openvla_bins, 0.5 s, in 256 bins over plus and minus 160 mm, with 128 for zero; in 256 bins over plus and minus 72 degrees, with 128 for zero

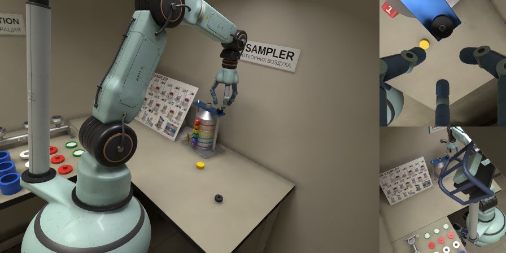R 139 -97 952, -10 89 44, 86 30 -42, 45, tips 0 -31 147, 26 15 146, -26 15 147. Base. Camera 586, 10 -89 -43

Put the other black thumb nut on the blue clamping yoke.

122 189 99 132 95 112 81 128 128 128 128 128 128 128 128 128 128 128 128
